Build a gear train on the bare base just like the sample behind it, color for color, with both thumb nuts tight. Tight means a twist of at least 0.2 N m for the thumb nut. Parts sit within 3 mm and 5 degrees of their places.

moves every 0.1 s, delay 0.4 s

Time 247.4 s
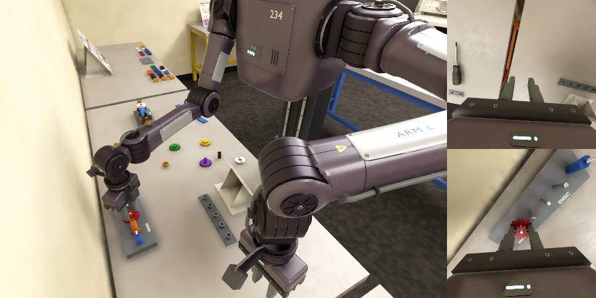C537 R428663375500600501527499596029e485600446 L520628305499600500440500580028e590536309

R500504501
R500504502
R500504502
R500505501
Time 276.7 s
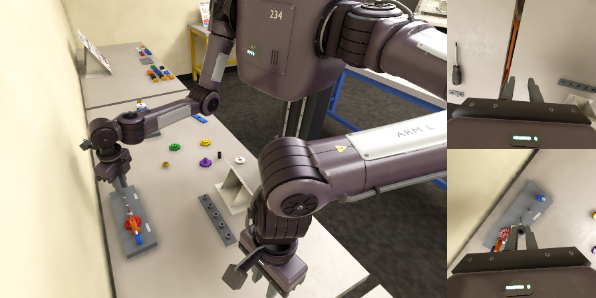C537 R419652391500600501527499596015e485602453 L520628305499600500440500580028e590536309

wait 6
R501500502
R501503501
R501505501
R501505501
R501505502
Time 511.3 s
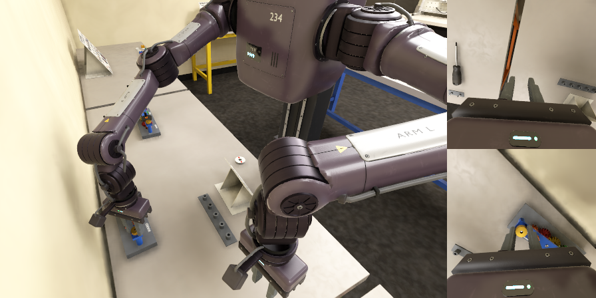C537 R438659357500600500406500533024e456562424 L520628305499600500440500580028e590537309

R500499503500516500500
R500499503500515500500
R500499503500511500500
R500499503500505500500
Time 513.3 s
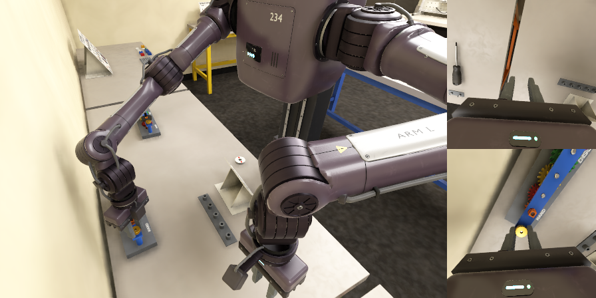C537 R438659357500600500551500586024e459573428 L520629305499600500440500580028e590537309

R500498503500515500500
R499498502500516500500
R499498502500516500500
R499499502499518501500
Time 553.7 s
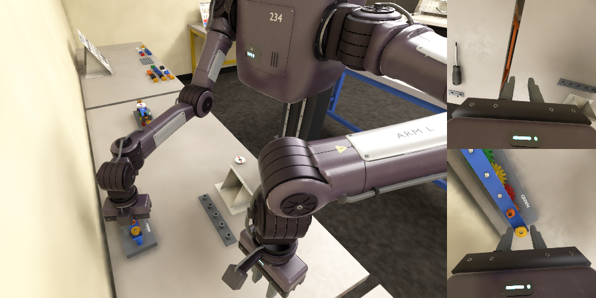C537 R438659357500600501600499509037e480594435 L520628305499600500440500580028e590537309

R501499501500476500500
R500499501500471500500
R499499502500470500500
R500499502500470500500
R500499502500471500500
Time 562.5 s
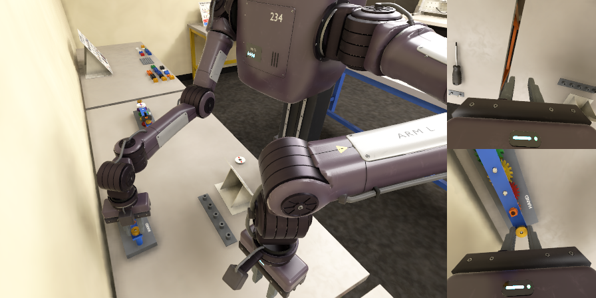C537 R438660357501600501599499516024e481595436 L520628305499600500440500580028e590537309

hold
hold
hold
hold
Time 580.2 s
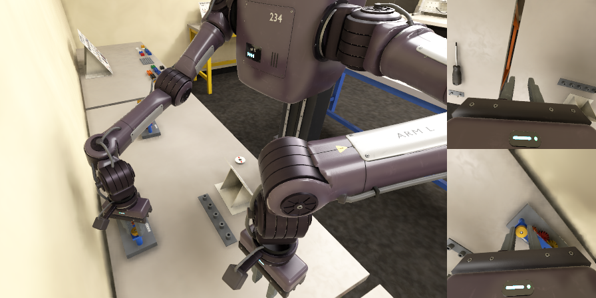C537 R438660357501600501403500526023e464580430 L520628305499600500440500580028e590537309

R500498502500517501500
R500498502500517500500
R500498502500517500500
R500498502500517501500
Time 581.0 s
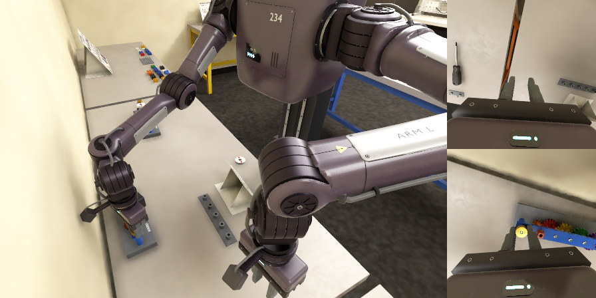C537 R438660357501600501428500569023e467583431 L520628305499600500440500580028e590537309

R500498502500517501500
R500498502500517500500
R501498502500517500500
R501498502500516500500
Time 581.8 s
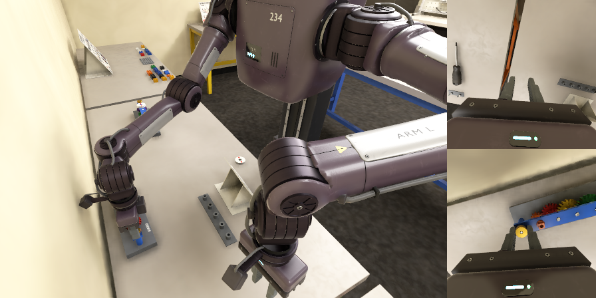C537 R438660357500600501476500597023e471588433 L520629305500600500440500580028e590537309

R500498501500517500500
R500498501500517501500
R500498501500517501500
R500498502500517500500
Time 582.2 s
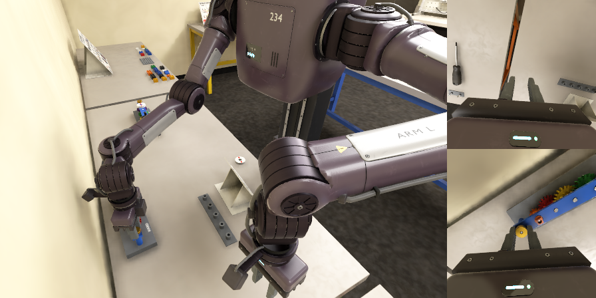C537 R438660357501600500502500600023e474590434 L520628305499600500440500580028e590537309

R501498502500517500500
R500498502500517500500
R500498502500517500500
R500498502500517500500
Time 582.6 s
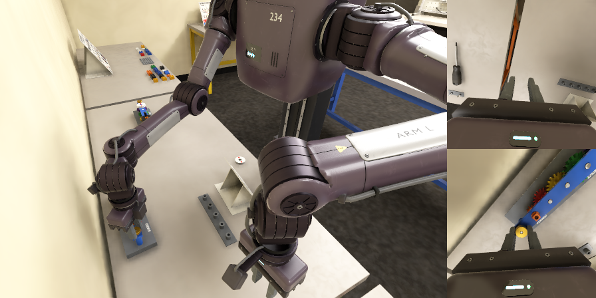C537 R438660357500600501528499596023e476592435 L520628305499600500440500580028e590537309

R500498501500516500500
R500498501500516500500
R500498501500517500500
R500498502500517500500
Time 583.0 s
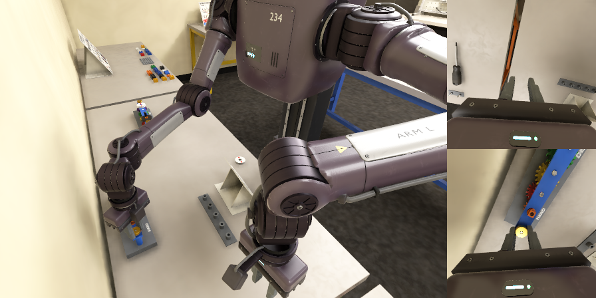C537 R438660357500600501550499587023e478593435 L520628305499600500440500580028e590537309

R500498502500517500500
R500498502500517500500
R500498502500517500500
R500498502500517500500
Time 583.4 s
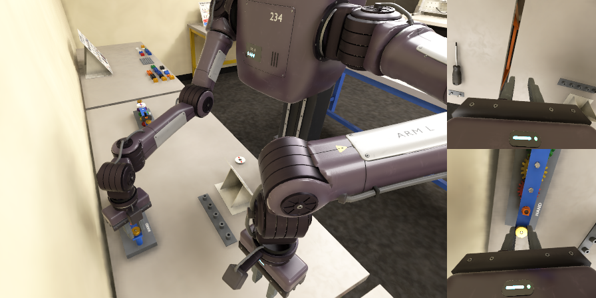C537 R438660357500600501573499569023e480594436 L520628305499600500440500580028e590537309

R500498502500516500500
R500498502500513500500
R500498502500510500500
hold
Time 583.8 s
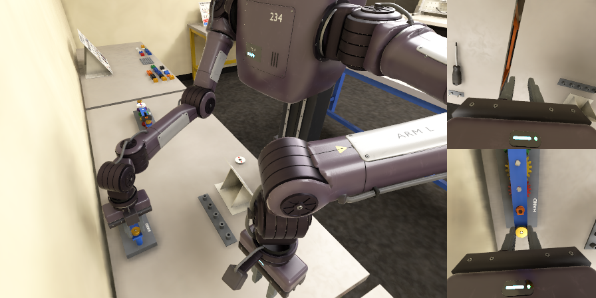C537 R438660357501600500588499547023e482595436 L520628305499600500440500580028e590537309

hold
R500498502500500500515
R500498502500500500511
hold
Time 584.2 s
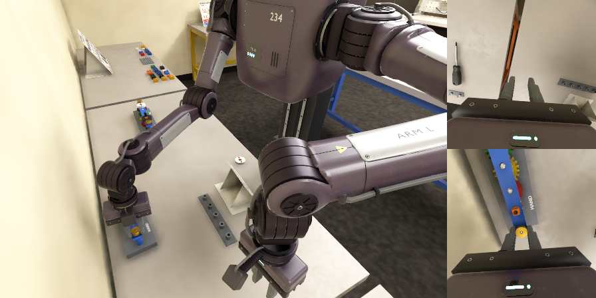C537 R438660357501600500594499533023e483595436 L520629305499600500440500580028e590537309

hold
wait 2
R501500501500499500500
R501499501500493500500
R501499501500486500500
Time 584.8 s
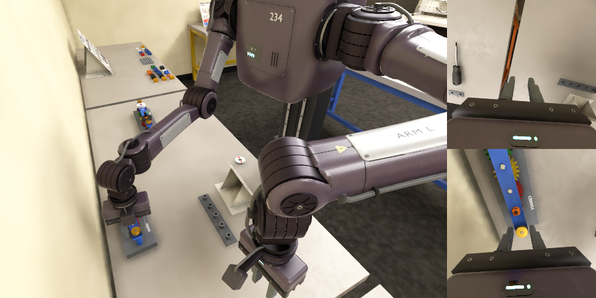C537 R438660357501600500594499533034e483595436 L520628305499600500440500580028e590537309

R501499502500480500500e491494497
R501499502500475500500e490494497
R500499502500470500500
R500499502500466499500
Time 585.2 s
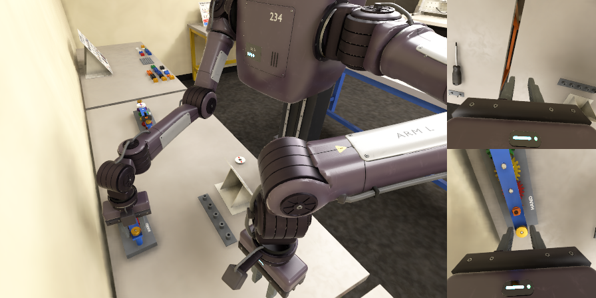C537 R438660357500600501592499540034e482595436 L520629305499600500440500580028e590537309

R500499502500463499500
R501499501499463499500
R501499501499463500500
R500499502500463500500
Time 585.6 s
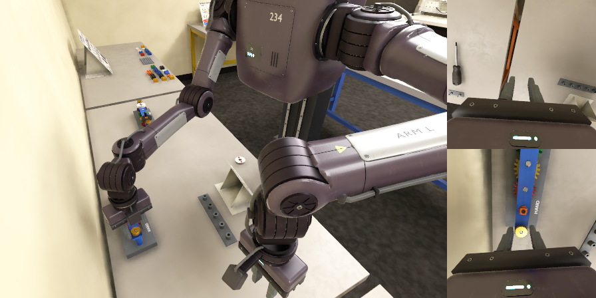C537 R438660357500600501572499569034e480594435 L520629305500600500440500580028e590537309

R500499502500464500500e485486493
R501499502500464499500
R501499502500463499500
R501499502500463499500
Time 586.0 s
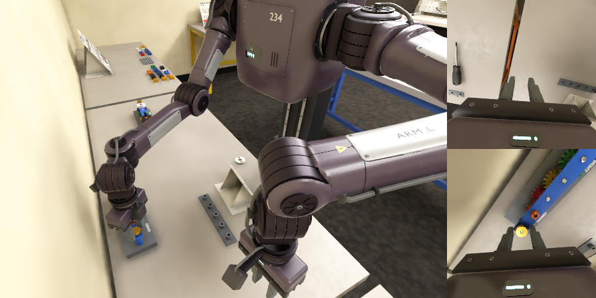C537 R438660357500600501515500599034e475591434 L520628305499600500440500580028e590537309

R500498502500463500500
R500498502499463500500
R500499502500464500500
R500499502500464500500
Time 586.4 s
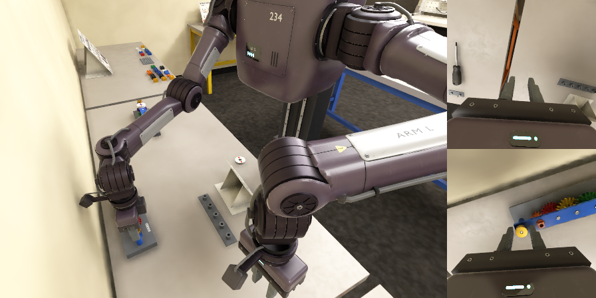C537 R438660357500600501459499591034e470586432 L520629305500600500440500580028e590537309

R501499502500463499500
R501499502500463499500
R501498501499463500500
R501498502499463500500
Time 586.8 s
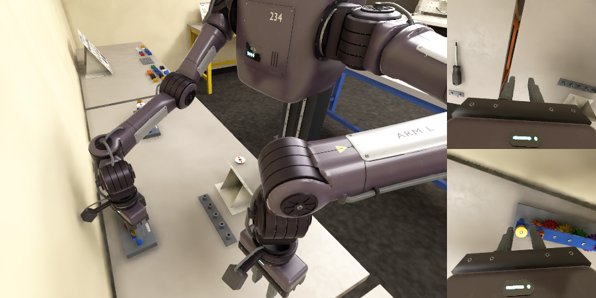C537 R438660357500600501416499554034e466582431 L520628305499600500440500580028e590537309

R500498502500463500500
R500499502500464500500
R501499501500468500500
R501499502500473500500
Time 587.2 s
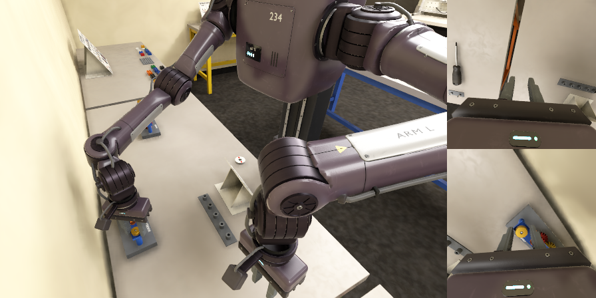C537 R438660357500600500400500506034e464579430 L520629305499600500440500580028e590537309

R501498502500480500500
R501499503500486499500
R501499502499492499500
hold
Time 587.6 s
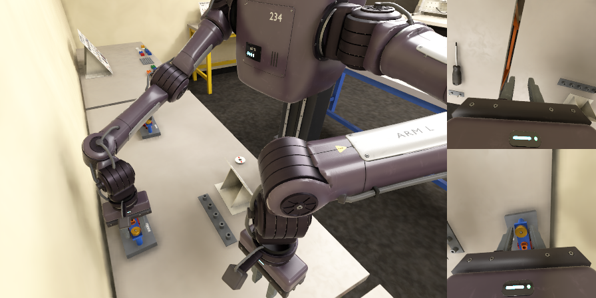C537 R438660357500600500412500453034e462575428 L520628305499600500440500580028e590537309

hold
R501498502500501500466
hold
hold
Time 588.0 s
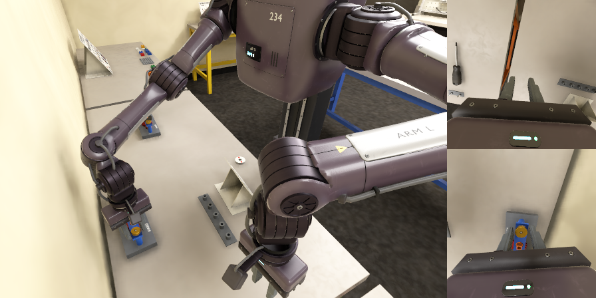C537 R438660357501600500425501434034e461574428 L520628305499600500440500580028e590537309

hold
hold
R500499502
hold
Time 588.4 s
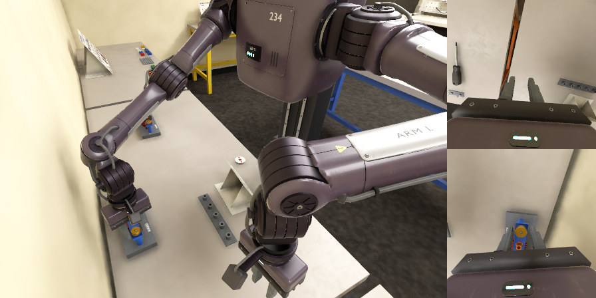C537 R438660357501600500425501434034e461574428 L520628305499600500440500580028e590537309

hold
R500499502500504501500
R500499502500508501500
R500499502500512500500
R500499502500514500500
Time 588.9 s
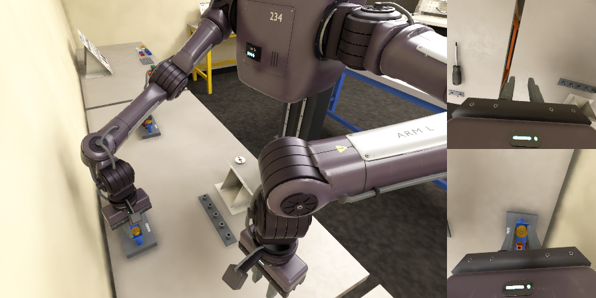C537 R438660357501600500425501434024e461574427 L520628305499600500440500580028e590537309

R500499502500515500500
R501499502500516500500
R501499502500516500500
R500499502500516500500
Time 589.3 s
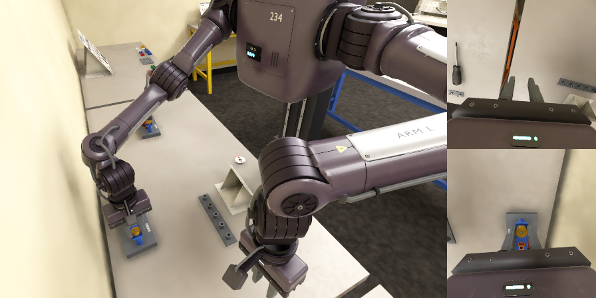C537 R438660357501600500415501448024e462575428 L520628305499600500440500580028e590537309

R500499502500516501500
R500499502500516501500
R500499502500516500500
R500499502500515500500
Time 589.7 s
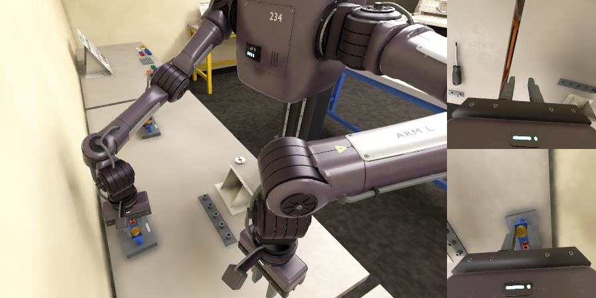C537 R438660357501600500405501470024e462576428 L520628305499600500440500580028e590537309

R500499502500515500500
R501499502500516500500
R501499502500516500500
R501499502500515500500
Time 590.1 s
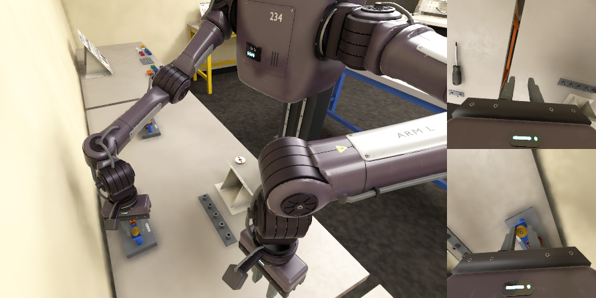C537 R438660357501600500400501494024e463577429 L520628305499600500440500580028e590537309

R501499502500515500500
R501499502500516500500
R501499502500516501500
R501499502500516501500
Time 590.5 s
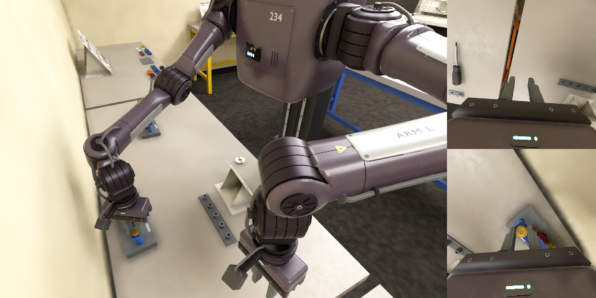C537 R438660357501600500402501518024e464579430 L520628305500600500440500580028e590537309

R500499502500515500500
R500499502500515500500
R500499502500516500500
R501499502500516500500
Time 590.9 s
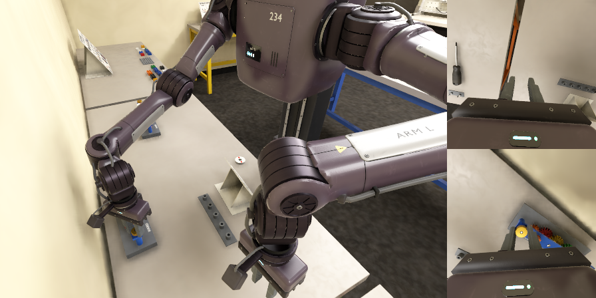C537 R438660357500600500409500542024e465581431 L520628305499600500440500580028e590537309

R501499502500515500500
R501499502500515500500
R501499502500516500500e500499498
R501499502500516500500
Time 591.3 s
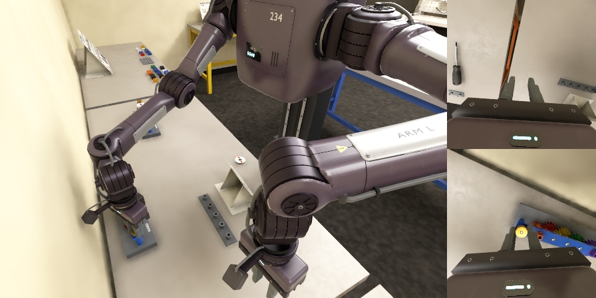C537 R438660357500600500420500560024e466582431 L520628305499600500440500580028e590537309

R501499502500515500500
R501499502500515500500
R501499502500513500500
R501499502500510500500
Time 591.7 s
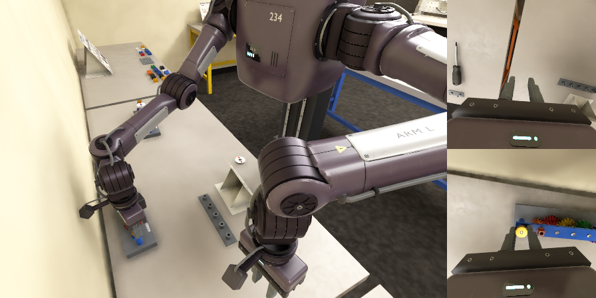C537 R438660357500600500437500578024e468584432 L520629305500600500440500580028e590537309

R501499502500509500500
R501499502500509500500
R501499502500509500500
R500499502500509500500
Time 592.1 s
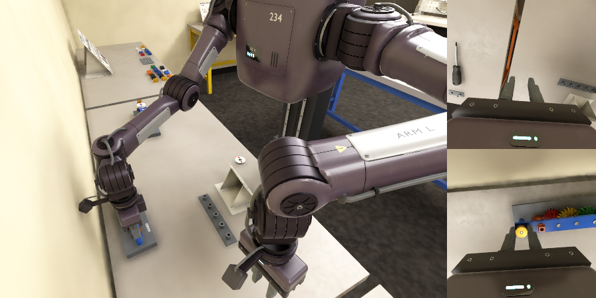C537 R438660357501600500455500589024e469586432 L520628305499600500440500580028e590537309

R501499502501509500500
R501499502501510500500
R501499502500510500500
R501499502500509500500
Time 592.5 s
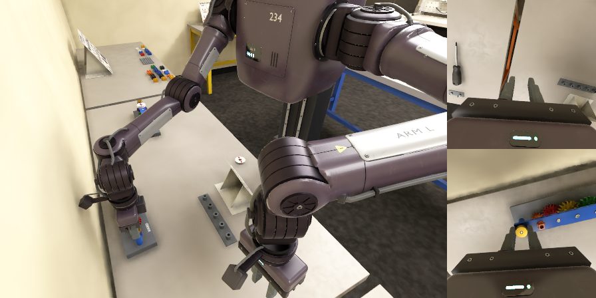C537 R438660357501600500470500595024e471587433 L520628305499600500440500580028e590537309

R501499502500509500500
R501499502500509500500
R501499502500509500500
R501499502500510500500
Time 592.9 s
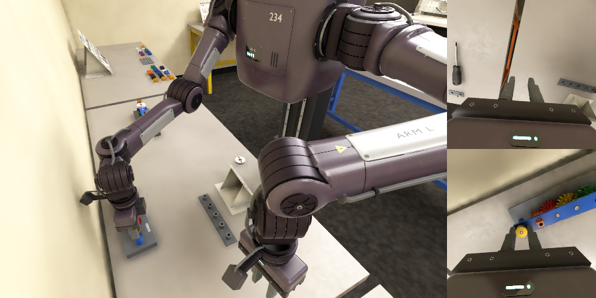C537 R438660357501600500485500599024e472588433 L520629305499600500440500580028e590537309

R501499502500510500500
R501499502500509500500
R501499502500509500500
R501499502500509500500
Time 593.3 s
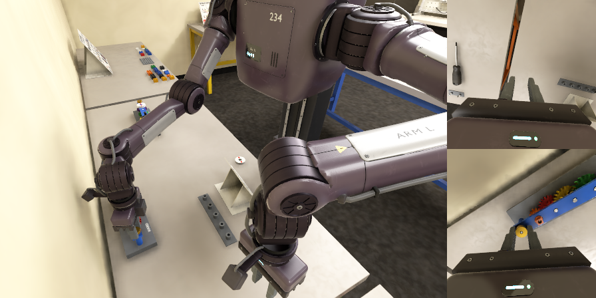C537 R438660357501600500497500600024e473589434 L520628305500600500440500580028e590537309

R501499502500509500500
R501499502500510500500
R501499502501510500500
R501499502501509500500
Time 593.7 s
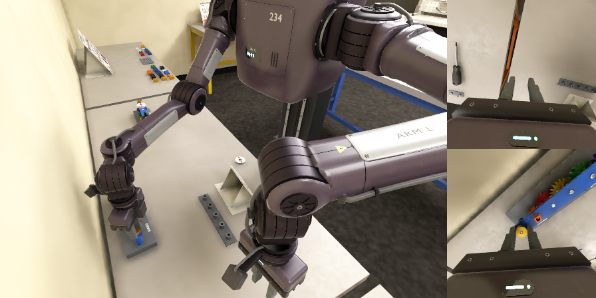C537 R438660357501600500514500599024e475591434 L520628305500600500440500580028e590537309

R501499502500509500500
R501499502500510500500
R501499502500510500500
R501499502500509500500
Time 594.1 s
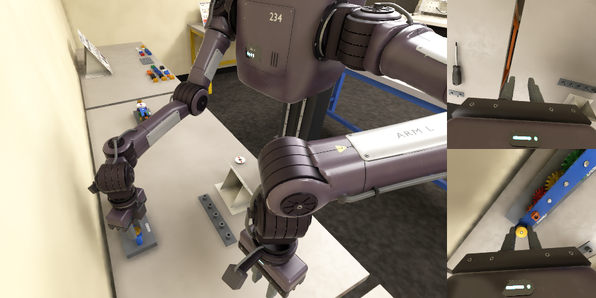C537 R438660357500600501528499596024e476592434 L520628305499600500440500580028e590537309

R501498502500506500500
R501498502500504500500
R501498502500504500500
R501498502500503500500
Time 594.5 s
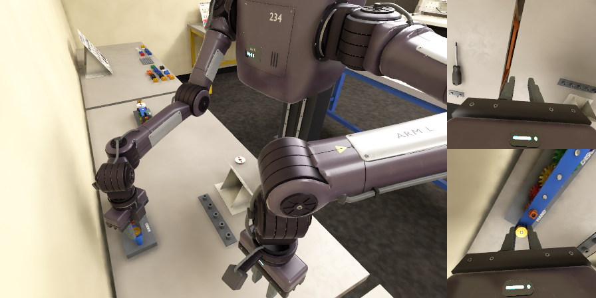C537 R438660357501600501540499592024e477592435 L520628305500600500440500580028e590537309

R501498502500503500500
R501498502500504500500
R501498502500504500500
R501498502500503500500
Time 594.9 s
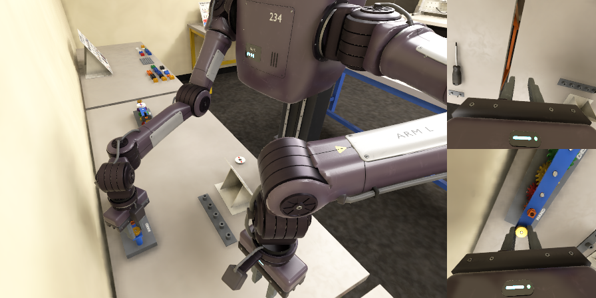C537 R438660357501600500546499589024e478593435 L520629305500600500440500580028e590537309

R501498502500503500500
R501498502500503500500
R501498502500503500500
R501498502500504500500
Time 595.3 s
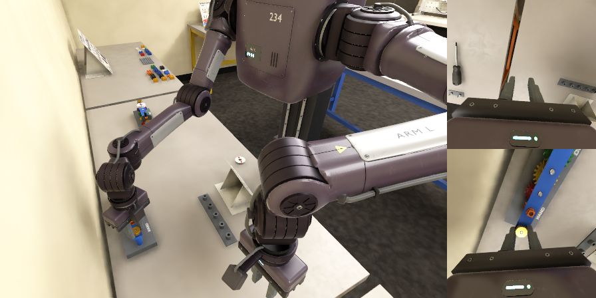C537 R438660357501600500551499586024e478593435 L520628305499600500440500580028e590537309

R501498502500504500500
R501498501500503500500
R501499502500500500500
hold
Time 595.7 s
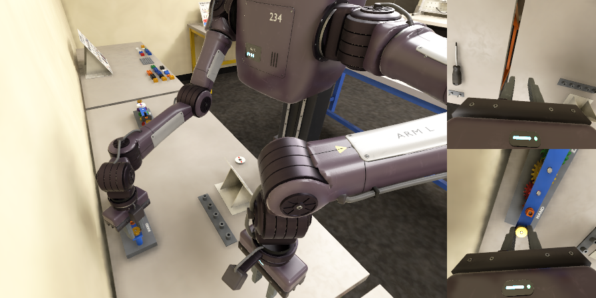C537 R438660357501600500554499584024e479593435 L520628305500600500440500580028e590537309

hold
R501499502500499500500
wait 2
R501499502500500500500
R501499502500501500500
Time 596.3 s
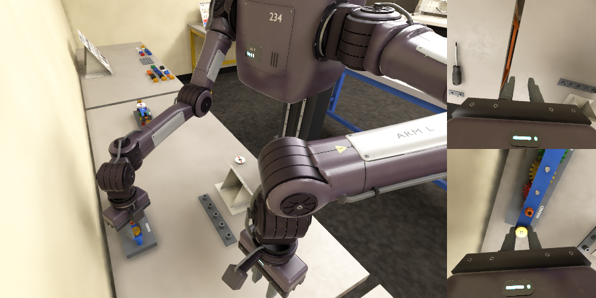C537 R438660357500600500556499583024e479593435 L520629305500600500440500580028e590537309

R501499502500502500500
R501499502500503500500
R501499502500503500500
R501499502500503500500
hold
R501499502500502500500
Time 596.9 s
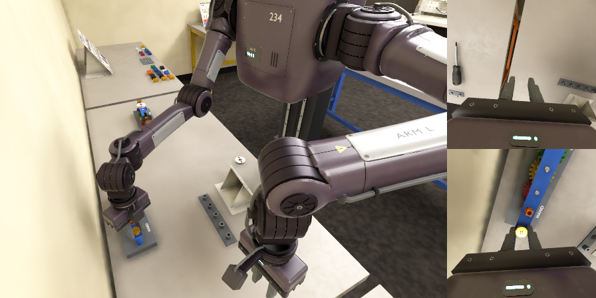C537 R438660357500600500558499582024e479594435 L520629305500600500440500580028e590537309

hold
hold
R501499502500502500500
hold
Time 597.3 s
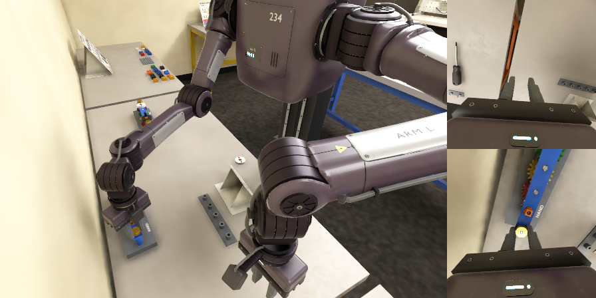C537 R438660357500600501560499580024e479594435 L520628305500600500440500580028e590537309

R501499502500502500500
R501499502500502500500
R501499502500502500500
R501499502500502500500
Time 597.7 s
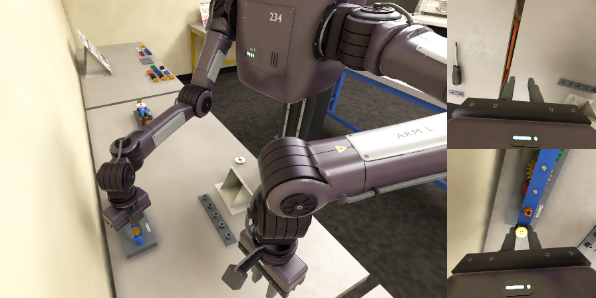C537 R438660357500600501561499579024e479594435 L520628305500600500440500580028e590537309

hold
R501499502500502500500
hold
hold
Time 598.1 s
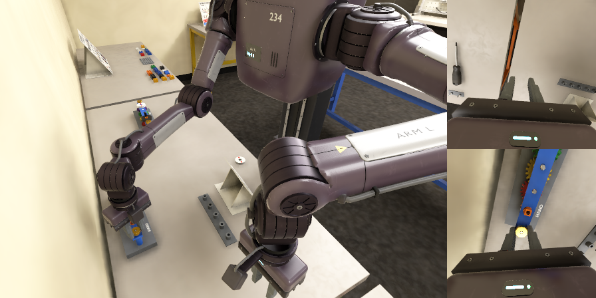C537 R438660357500600501562499578024e479594435 L520628305499600500440500580028e590537309

hold
R501499502500502499500
hold
hold
R501499502500501500500
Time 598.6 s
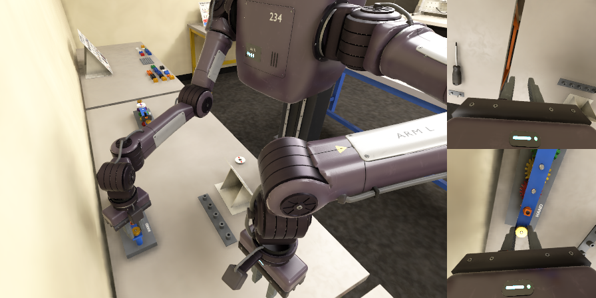C537 R438660357500600501564500577024e479594436 L520628305500600500440500580028e590537309

R501499502500502500500
hold
R501499502500503500500
hold
hold
